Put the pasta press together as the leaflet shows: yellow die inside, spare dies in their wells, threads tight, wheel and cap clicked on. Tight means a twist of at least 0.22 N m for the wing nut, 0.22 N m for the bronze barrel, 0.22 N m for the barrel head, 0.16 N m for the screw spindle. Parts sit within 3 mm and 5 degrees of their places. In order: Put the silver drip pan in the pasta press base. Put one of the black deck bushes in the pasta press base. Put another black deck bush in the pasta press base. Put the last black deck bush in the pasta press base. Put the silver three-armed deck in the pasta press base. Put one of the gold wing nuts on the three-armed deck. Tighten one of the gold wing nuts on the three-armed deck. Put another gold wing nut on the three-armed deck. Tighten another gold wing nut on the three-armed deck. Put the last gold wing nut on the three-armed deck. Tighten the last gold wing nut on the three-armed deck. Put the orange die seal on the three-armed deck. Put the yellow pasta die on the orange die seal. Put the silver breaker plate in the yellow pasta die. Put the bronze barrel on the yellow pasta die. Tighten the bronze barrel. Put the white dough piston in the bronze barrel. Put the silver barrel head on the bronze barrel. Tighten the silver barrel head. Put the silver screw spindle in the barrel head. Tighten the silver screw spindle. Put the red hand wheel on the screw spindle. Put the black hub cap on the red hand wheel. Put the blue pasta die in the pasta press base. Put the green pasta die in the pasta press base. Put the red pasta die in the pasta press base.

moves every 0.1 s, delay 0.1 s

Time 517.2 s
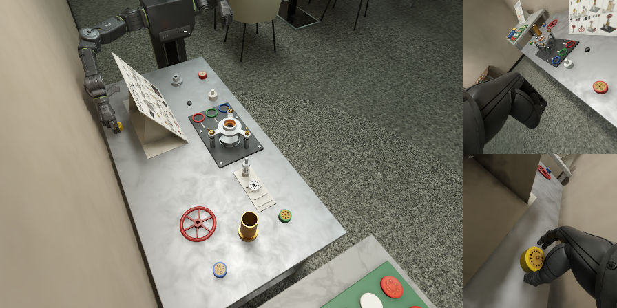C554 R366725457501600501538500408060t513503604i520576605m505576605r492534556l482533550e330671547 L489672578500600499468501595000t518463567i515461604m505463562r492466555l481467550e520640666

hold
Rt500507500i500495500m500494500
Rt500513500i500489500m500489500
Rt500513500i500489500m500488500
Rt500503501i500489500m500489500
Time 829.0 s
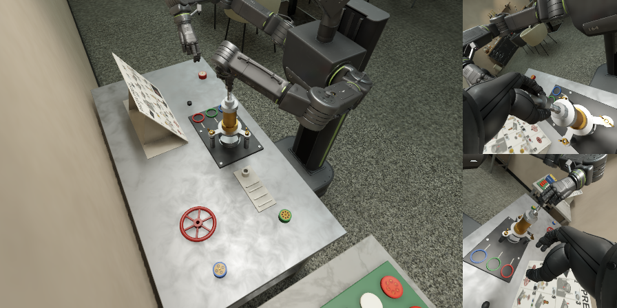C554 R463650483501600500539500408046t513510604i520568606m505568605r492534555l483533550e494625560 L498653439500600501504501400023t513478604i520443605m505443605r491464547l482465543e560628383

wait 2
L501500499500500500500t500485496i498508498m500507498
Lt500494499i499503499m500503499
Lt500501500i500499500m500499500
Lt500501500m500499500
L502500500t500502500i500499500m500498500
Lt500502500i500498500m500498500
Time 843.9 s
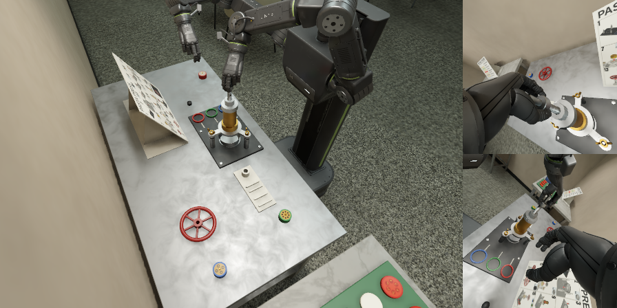C554 R463650483501600500539500408046t513510604i520568606m505568605r492534555l483533550e494625560 L498654439500600499535501594022t513479604i520445605m504444605r492465547l482465542e572586432

L502500500500529500500
L502500499500529500500
L502500499500529500500
L502500499501528500500t500479493m501511496r500499499
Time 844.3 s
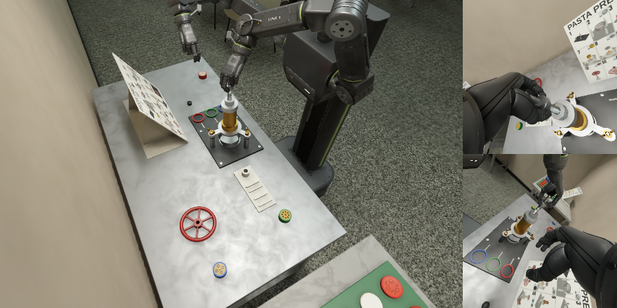C554 R463651483501600500539500408046t513510604i520568606m505568605r492534555l483533550e494625560 L498654439500600499565501576022t514479604i520445605m504445605r492465547l482465542e577585422

L502500499501528499500
L501500500501528500500
L501500500500528500500
L502500500500529500500
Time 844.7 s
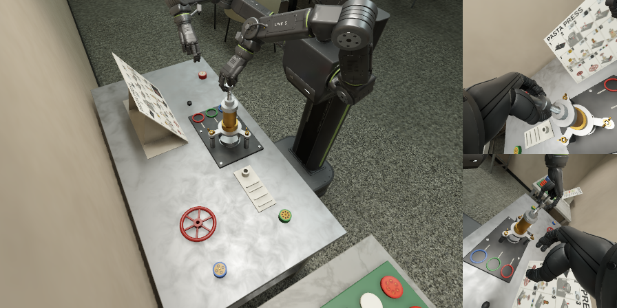C554 R463650483501600500539500408046t513510604i520568606m505568605r492534555l483533550e494625560 L498654439500600499585501552023t513480604i520445605m506444606r492464547l482465542e579587412

L502500500500529500500
L502500499500529500500
L501500499501528500500
L501500499501528500500
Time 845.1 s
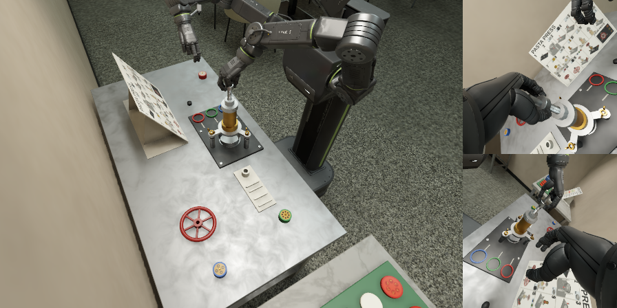C554 R463651483501600500539500408046t513510604i520568606m505568605r492534555l483533550e494625560 L498654439500600499596501527023t513480604i520445605m506444606r492464547l482465542e580590404

L502500499501528500500
L502500499500528500500
L502500499500528500500
L501501499500528500500
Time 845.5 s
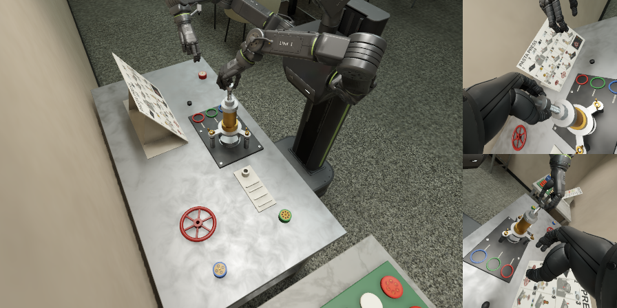C554 R463650483501600500539500408046t513510604i520568606m505568605r492534555l483533550e494625560 L498654439500600499600500496023t513480604i520445605m506444606r492464547l482465542e580596394

L501500499501529500500
L501500499501529500500
L501500499501529499500
L502501499500528499500
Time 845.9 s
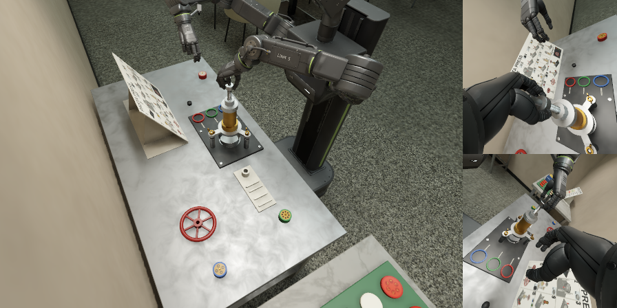C554 R463650483501600500539500408046t513510604i520568606m505568605r492534555l483533550e494625560 L498654439500600499594500466023t513480604i520445605m506444606r492464547l482465542e579604385

L501500499500528500500
L502500499500528500500
L502500499501529500500t499479494
L501501499501529499500
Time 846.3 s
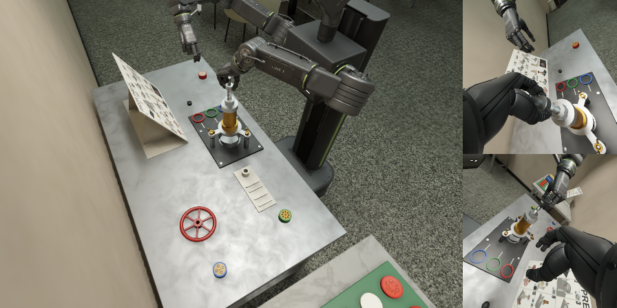C554 R463650483501600500539500408046t513510604i520568606m505568605r492534555l483533550e494625560 L498654439500600499579500439023t513480604i520445605m506444606r492464547l482465542e575613380

L501501499501529499500
L501501499500528499500
L501500499500528500500
L501500499500528500500
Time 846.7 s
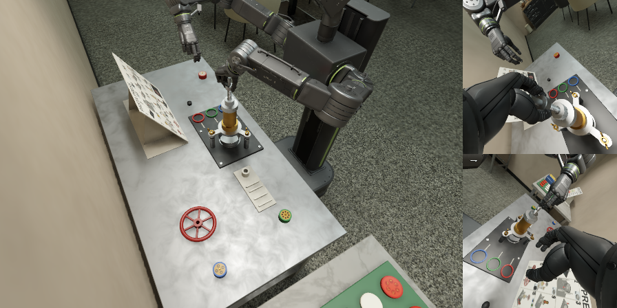C554 R463650483501600500539500408046t513510604i520568606m505568605r492534555l483533550e494625560 L498654439500600500556500417023t513480605i520445605m506444606r492464547l482465542e571621378

L501501499500529500500
L501501499500529499500
L501501499500529499500
L501500499500527499500
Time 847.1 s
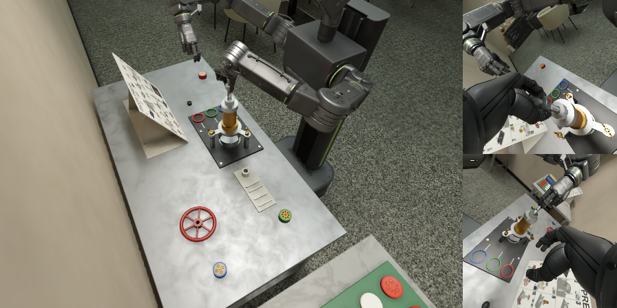C554 R463650483501600500539500408046t513510604i520568606m505568605r492534555l483533550e494625560 L498654439500600500525500403023t513479605i520444605m506444606r492464547l482465542e563628380

L501500499500523500500
L501500499500516500500
L501501499500510500500
hold
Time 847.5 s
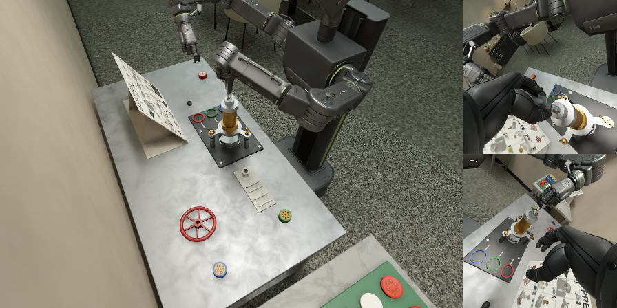C554 R463650483501600500539500408046t513510604i520568606m505568605r492534555l483533550e494625560 L498654439500600500505500400023t513479605i521444606m506444606r492464547l482465542e560629382

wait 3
L501500499500500500500t499483495i498510497m499509497
Lt499493499i499504499m500504499
Lt500501500i500499500m500499500
Lt500501500i500499500
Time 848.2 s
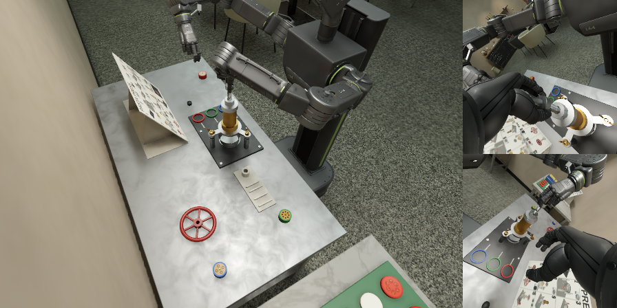C554 R463650483501600500539500408046t513510604i520568606m505568605r492534555l483533550e494625560 L498654439500600501502501400024t513480605i520444606m505443606r492464547l482465542e559629383

Lt500502500i500498500m500498500
Lt500502500i500498500m500498500
Lt500505500i500495500m500495500r500500501l500500501
L502499500t500509499i499489499m500490499r500501503l501502502
Lt499509499m500490499r500503504l500501503
